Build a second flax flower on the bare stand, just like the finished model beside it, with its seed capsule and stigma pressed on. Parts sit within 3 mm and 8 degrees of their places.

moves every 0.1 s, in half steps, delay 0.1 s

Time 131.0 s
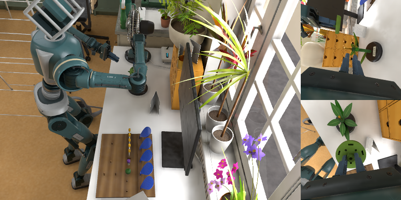C546 R498778586499600500599501485023e499737513 L466794626585524452479597512011e355762686

R503496590502502499500
R505500586
R504506572
R504514555
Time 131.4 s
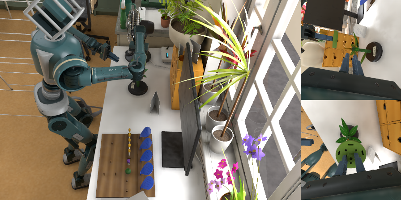C546 R499777606500600500599500484023e497736533 L466794626585524452479597512011e355762686

R502526533
R501534512
R501526502
R500516500
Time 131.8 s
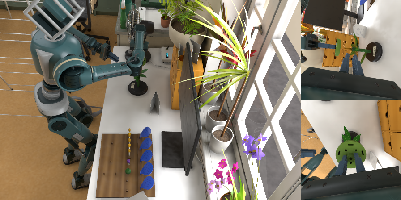C546 R499782614500600500599500484023e494737540 L466794626585524452479597512011e355762686

hold
hold
hold
hold
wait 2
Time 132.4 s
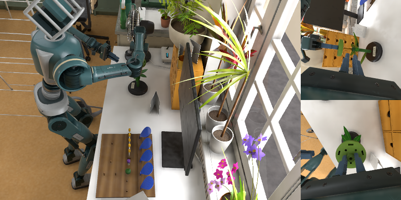C546 R499784614500600501599500484023e494738540 L466794626585524452479597512011e355762686

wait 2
R502502499
R500506497
R500508497
R499510498
R500510500
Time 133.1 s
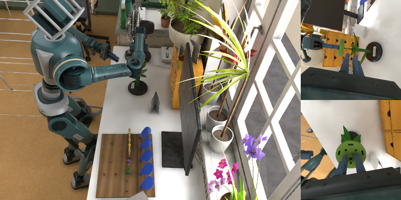C546 R499786614500600501599500484023e494739540 L466794626585524452479597512011e355762686

R500506500
R500504500
hold
R500502500
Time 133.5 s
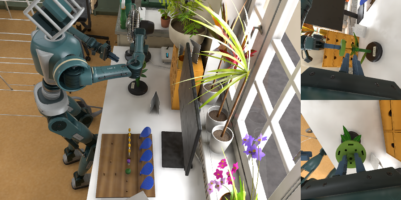C546 R499787614500600501599500484023e494740540 L466794626585524452479597512011e355762686

R499502498
hold
R500500500
hold
R501502502
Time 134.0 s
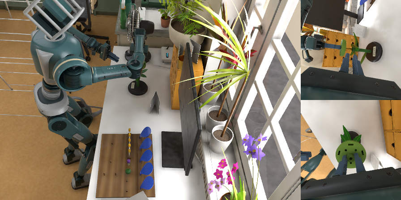C546 R499788613500600501599500484023e494740539 L466794626585524452479597512011e355762686

hold
R500502500
R500504500
R500506500
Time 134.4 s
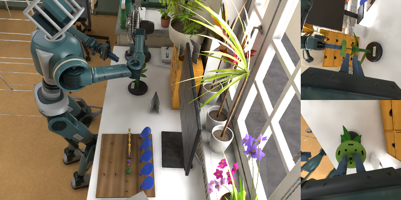C546 R499789614500600501599500484023e494740540 L466794626585524452479597512011e355762686

R500506500
R500506500
R500506500
R500506500
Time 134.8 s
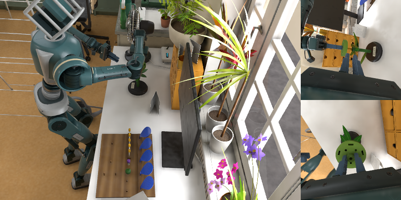C546 R499790614500600501599500484023e494741540 L466794626585524452479597512011e355762686

R500506500
hold
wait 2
R500502500
R500506500
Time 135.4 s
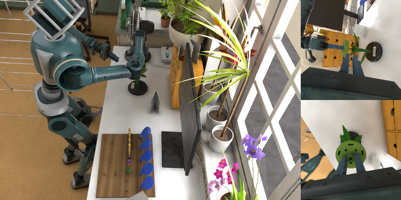C546 R499791614500600501599500484023e494742539 L466794626585524452479597512011e355762686

R500510500
R500510500
R500510500
R502510499
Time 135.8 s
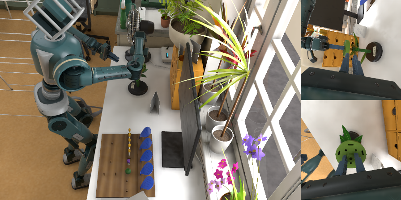C546 R499793614500600501599500484023e494743539 L466794626585524452479597512011e355762686

R502512499
R503510500
R503510500
R502510499
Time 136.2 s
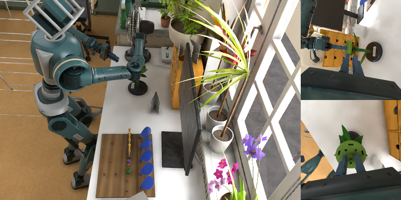C546 R499796614500600501599500484023e494744539 L466794626585524452479597512011e355762686

R500510500
R500510500
R500510500
R500508500
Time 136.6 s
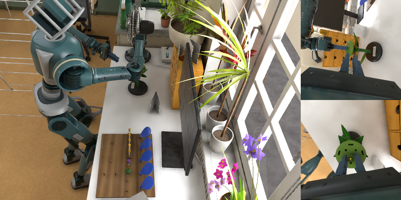C546 R499798614500600501599500484023e494745539 L466794626585524452479597512011e355762686

R498506501
hold
R499502498
R502502499
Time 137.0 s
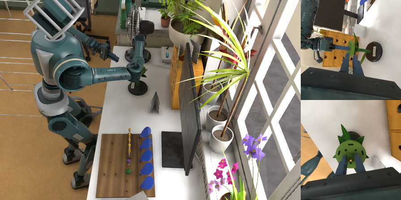C546 R499800614500600501599500484023e494746539 L466794626585524452479597512011e355762686

R502504499
R501504502
R500506500
R500500500
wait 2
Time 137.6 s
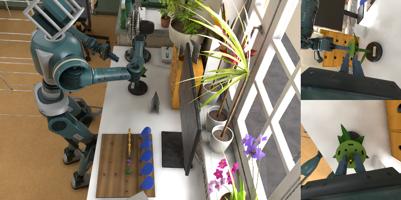C546 R499800613500600501599500484023e494746539 L466794626585524452479597512011e355762686

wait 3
R500500500500500500515
R500500500500500500510
hold
hold
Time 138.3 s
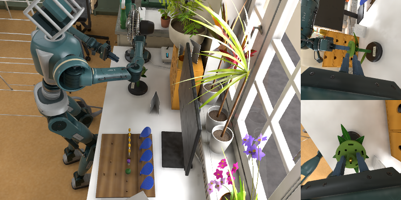C546 R499800613500600501599500484038e494746539 L466794626585524452479597512011e355762686

hold
hold
hold
hold
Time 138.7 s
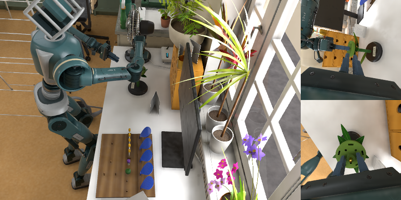C546 R499800613500600501599500484033e494746539 L466794626585524452479597512011e355762686

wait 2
R500494500
R498486501
R498472501
R500462500
R499450498
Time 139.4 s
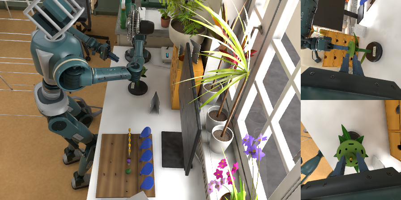C546 R499797614500600501599500484033e494744539 L466794626585524452479597512011e355762686

R500446493500498500500
R500458470498486501500
R498478444497476500500
R499496428497468500500
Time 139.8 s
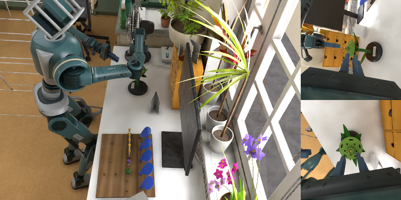C546 R499786611500600500599500488033e495739537 L466794626585524452479597512011e355762686

R498504424496466501500
R499506421496466501500
R499504418496466501500
R499504421496466501500
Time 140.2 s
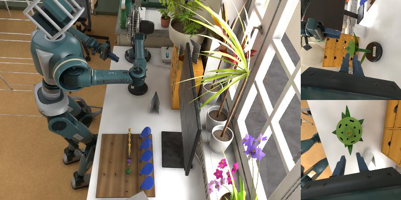C546 R499786594501600498599499513033e499740522 L466794626584524452479597512011e355762686

R498506424496466501500
R498508427497466500500
R498508424496466498500
R500510423496466498500
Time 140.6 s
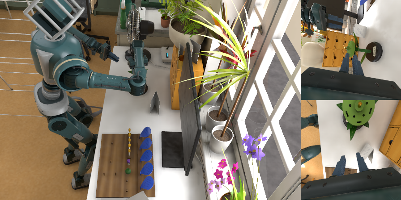C546 R499787577502600496592500538033e499740506 L466794626584524452479597512011e355762686

R499514421496466498500
R497516420497466500500
R497518422497466500500
R499518426496466498500
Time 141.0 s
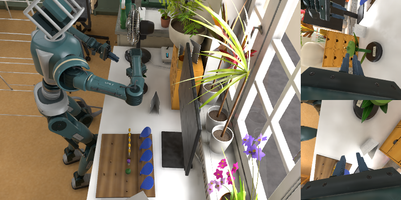C546 R498790560505600495579499561033e495740489 L466794626584524452479597512011e355762686

R501518427496466498500
R501522424496466498500
R501524424498466497500
R501524427498466497500
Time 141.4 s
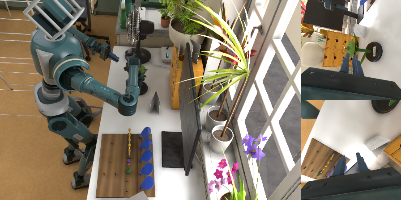C546 R498794543508600494560500580033e488741473 L466794626584524452479597512011e355762686

R499526426498466497500
R501528427498466497500
R502530426498466497500
R504528425499466496500
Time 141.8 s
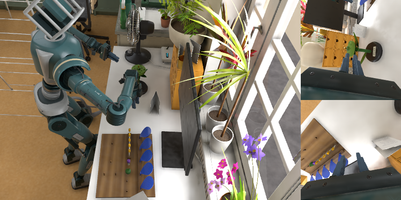C546 R499800527512599495538500593033e476739458 L466794626584524452479597512011e355762686

R503530423500466497500
R501532424500466497500
R503538428499466496500
R506554441498472497500
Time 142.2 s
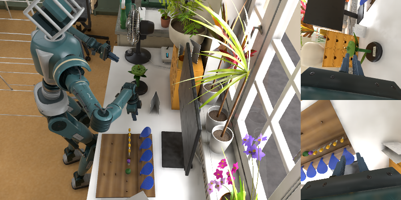C546 R499806513515599499516499599033e461735445 L466794626584524452479597512011e355762686

R510570457499480498500
R513572480500490500500
R512566496500496500500
R508554504
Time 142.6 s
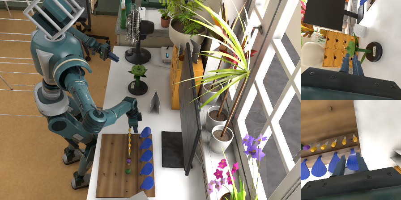C546 R501821502516599501497499600033e457735443 L466794626585524452479597512011e355762686

R505542504
R504528502
R506516501
hold
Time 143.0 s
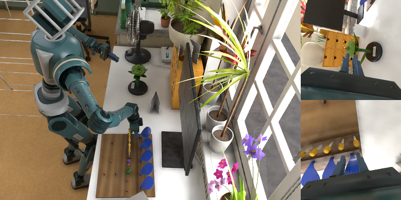C546 R503831502516599501496500600033e462738446 L466794626585524452479597512011e355762686

R500502500
hold
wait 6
R501502502500500500491
R501506502
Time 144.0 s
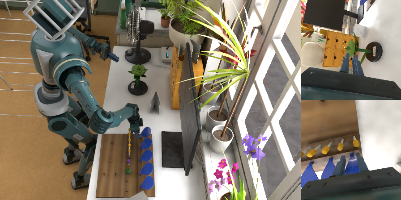C546 R503831502516599501496500600033e462738446 L466794626585524452479597512011e355762686

R503510500
R503512500
R502516503
R502518503
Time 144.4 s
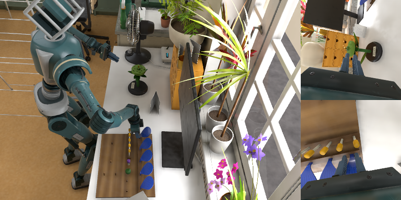C546 R504833502516599501497500600024e463739447 L466794626585524452479597512011e355762686

R504518502499500498500
R503514500
R501510502
R501506502
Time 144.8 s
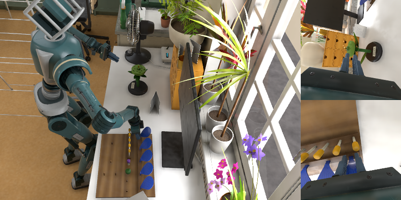C546 R504837503517599500497500600024e465741448 L466794626585524452479597512011e355762686

hold
hold
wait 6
R500500500502500499493
hold
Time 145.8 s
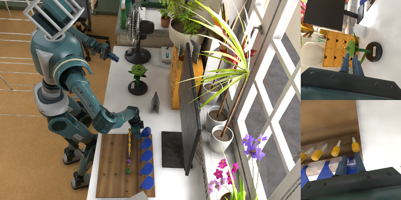C546 R504838503517599501496500600024e466741449 L466794626585524452479597512011e355762686

hold
R500500500498500501493
hold
R503500500500500500495
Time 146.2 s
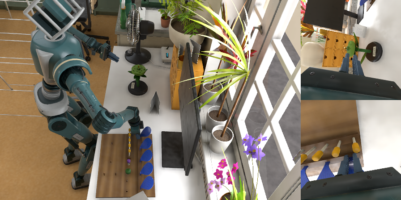C546 R504838503517599501496500600014e465741449 L466794626585524452479597512011e355762686

hold
R503500500502500499495
hold
hold
hold
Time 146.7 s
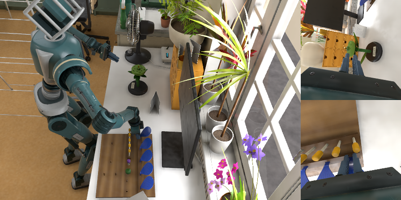C546 R504838503517599501496499600013e465741449 L466794626585524452479597512011e355762686

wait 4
R503498500
R503496500
R503492500
R503490500
R502490499
R502488499
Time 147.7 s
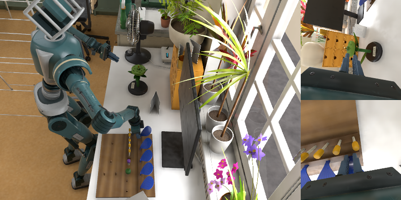C546 R505836503517599501496499600013e465741448 L466794626585524452479597512011e355762686

R500486500
R500488500
R500490500
R498490501
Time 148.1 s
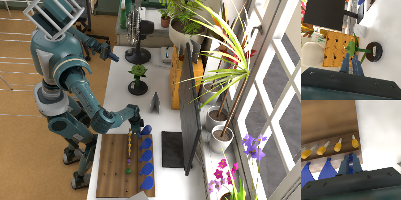C546 R505834503517598501496499600013e464740447 L466794626585524452479597512011e355762686

R498492501
R500496500
R500498500
hold
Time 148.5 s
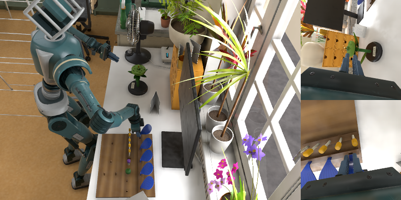C546 R505832503517598501496499600013e463739447 L466794626585524452479597512011e355762686

hold
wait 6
R501492502
R503484500
R502474499
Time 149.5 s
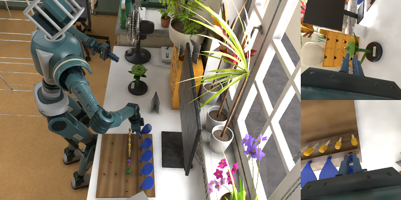C546 R505831503518598501496499600013e463739447 L466794626585524452479597512011e355762686

R502462499
R500450500
R500440503
R500430513498496501500
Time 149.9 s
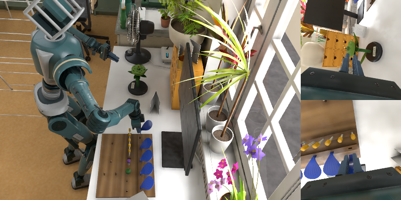C546 R505822503518598501496499600013e460736445 L466794626585524452479597512011e355762686

R499424528500492500500
R497428550500486500500
R497436567499480498500
R497446580500478497500
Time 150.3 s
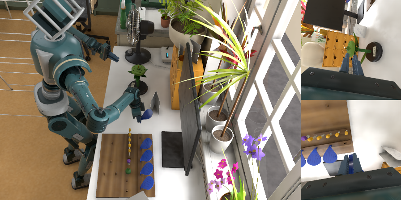C546 R504806511518598503488500599013e459735445 L466794626585524452479597512011e355762686

R496456585500476497500e557508540
R496464588500476497500
R498466591500476497500e566506558
R498468591502474499500 Le500506503
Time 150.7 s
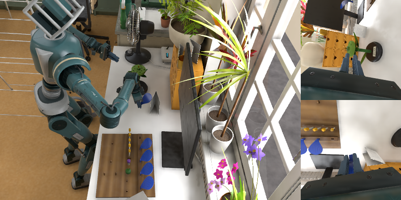C546 R504796530519598506470500595013e472737453 L466794626585524452479597512011e355761685

R498466591502474499500e562500566
R498468594502474499500
R502468596502474496500
R499478596503474498500
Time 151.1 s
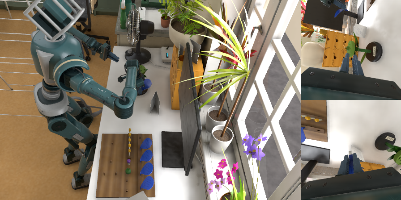C546 R504789551519598510452500588013e486738468 L466794626585524452479597512011e355762686

R499482596502472499500
R498484594502472499500
R497484597503474498500
R497488597503474498500
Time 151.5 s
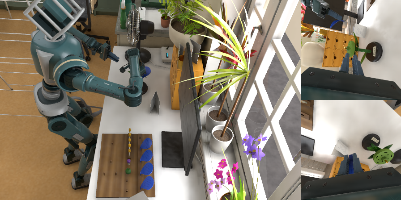C546 R503785572517597515435500576013e495738487 L466794626585524452479597512011e355762686

R497492597502472499500
R501494599502472499500
R504494599503474498500
R503494600503474498500
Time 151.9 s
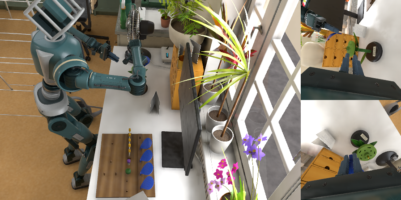C546 R503783591515597518422500563013e499737506 L466794626585524452479597512011e355762686

R500496597503474498500
R500500590502474499500
R501506579502476499500
R503524558504482499500
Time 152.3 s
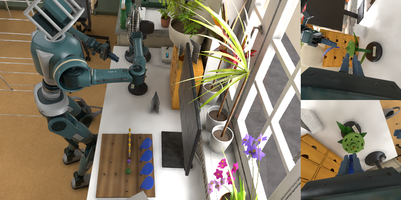C546 R503783615511597522410500544013e498737525 L466794626585524452479597512011e355762686

R502542533503490500500
R501546514
R499540506
R500528500
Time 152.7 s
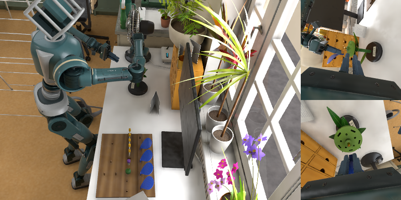C546 R504791622509597524407499538013e497741532 L466794626585524452479597512011e355762686

R500516500
hold
hold
hold
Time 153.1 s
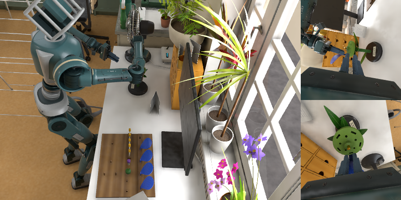C546 R504794622509597524407499538013e496743533 L466794626585524452479597512011e355762686

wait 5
R500502500
R499506498
R496508498
R497506500
R500504500
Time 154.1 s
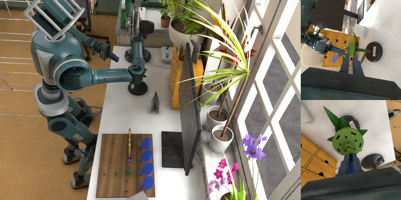C546 R503795621509597524407499538013e496743532 L466794626585524452479597512011e355762686

hold
R500502500
R500504500
R500504500
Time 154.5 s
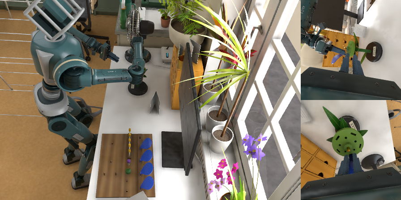C546 R503795621509597524407499538013e496744532 L466794626585524452479597512011e355762686

hold
R500502500
R501504502
R501504502
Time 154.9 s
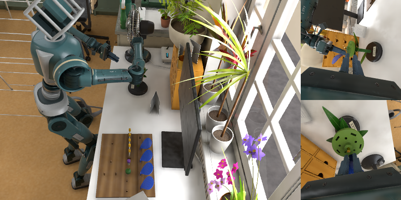C546 R503796621509597524407499538013e496744532 L466794626585524452479597512011e355762686

R498504501
R498504501
R500506500
R500506500
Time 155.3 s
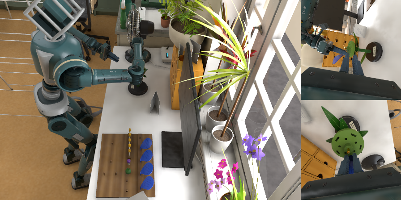C546 R503797622509597524407499538013e496744532 L466794626585524452479597512011e355762686

R502506499
R502504499
R500506500
R500506500
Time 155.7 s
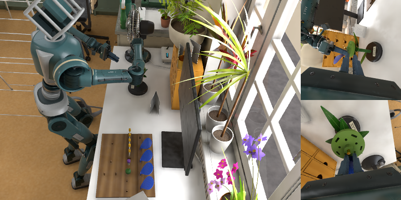C546 R503798621509597524407499538013e496745532 L466794626585524452479597512011e355762686

R500506500
R500504500
hold
hold
